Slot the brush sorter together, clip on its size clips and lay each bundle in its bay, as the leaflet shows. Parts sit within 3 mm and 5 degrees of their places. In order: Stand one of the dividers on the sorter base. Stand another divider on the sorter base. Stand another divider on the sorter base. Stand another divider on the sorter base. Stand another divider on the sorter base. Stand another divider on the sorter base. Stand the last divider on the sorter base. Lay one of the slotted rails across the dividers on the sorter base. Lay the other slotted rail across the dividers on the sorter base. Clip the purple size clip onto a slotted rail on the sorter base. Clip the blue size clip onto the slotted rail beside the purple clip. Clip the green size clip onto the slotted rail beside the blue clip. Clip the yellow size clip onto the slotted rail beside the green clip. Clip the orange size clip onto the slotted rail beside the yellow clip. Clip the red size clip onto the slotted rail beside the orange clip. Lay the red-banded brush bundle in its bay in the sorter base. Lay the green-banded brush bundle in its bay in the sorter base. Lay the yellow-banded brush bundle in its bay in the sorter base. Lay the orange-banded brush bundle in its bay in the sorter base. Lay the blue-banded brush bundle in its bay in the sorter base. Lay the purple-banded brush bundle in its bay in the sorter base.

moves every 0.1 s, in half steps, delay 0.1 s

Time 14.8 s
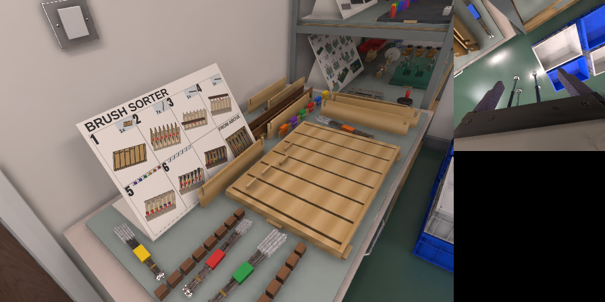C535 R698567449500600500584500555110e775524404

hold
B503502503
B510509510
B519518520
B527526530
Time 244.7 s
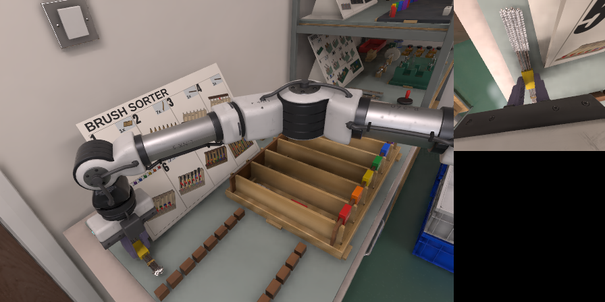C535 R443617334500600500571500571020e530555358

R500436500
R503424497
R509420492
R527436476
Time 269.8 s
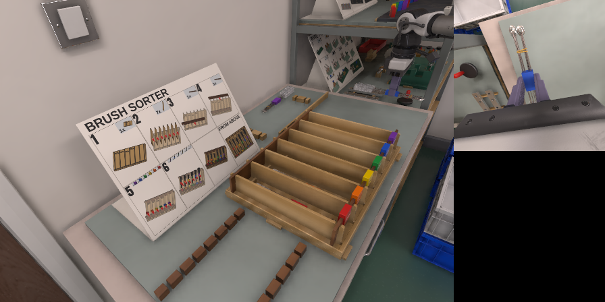C535 R638602468500600500435501424020e660544380

R459448462
R445470450
R440490441
R438500438
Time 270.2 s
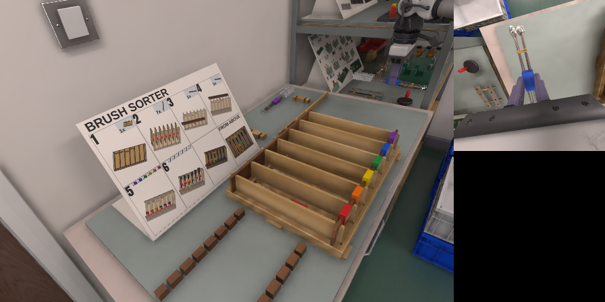C535 R629593460501600501435501424020e664538376

R436502436
R435502437
R435500437e511498491
R435500437
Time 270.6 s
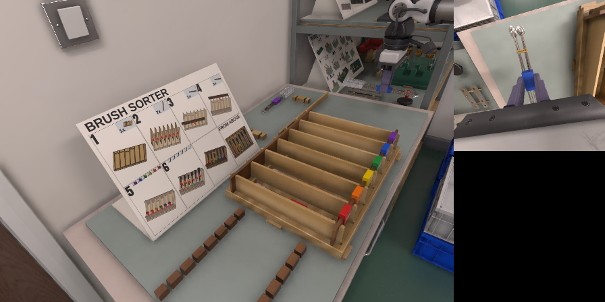C535 R617593448501600501435501424020e667536373

R435502437
R435502437
R438500438500502500500
R438500438
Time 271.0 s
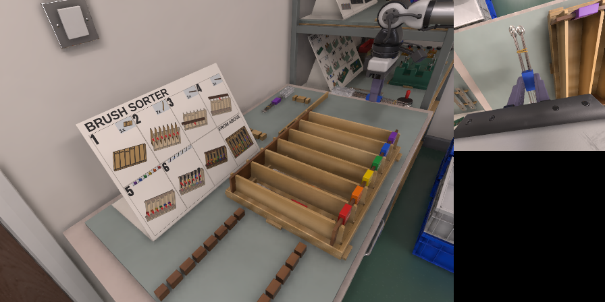C535 R603593435501600501434501425020e668535372

R435500437
R435500437
R435500437
R438500438500500503500
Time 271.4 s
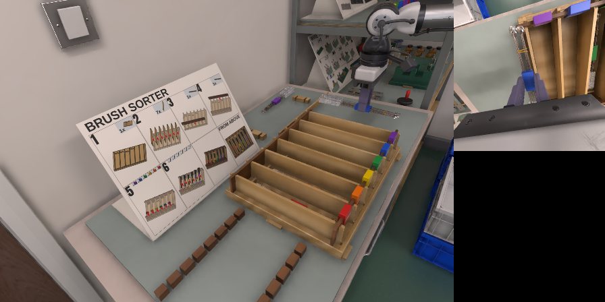C535 R589594421501600501434501425020e666532373

R440502441
R447504448
R452506457
R464514468
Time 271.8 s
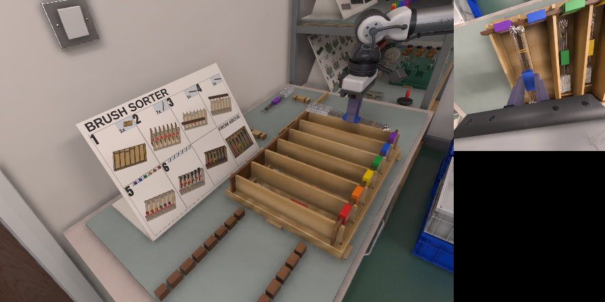C535 R577594409500600501434501425020e661530376

R476522479
R488524489
R495520497
R499512498
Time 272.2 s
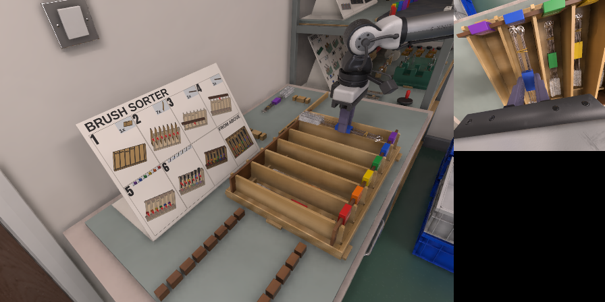C535 R571598404500600501434501425020e658531379

hold
hold
hold
R501508502
R501516502499500498500
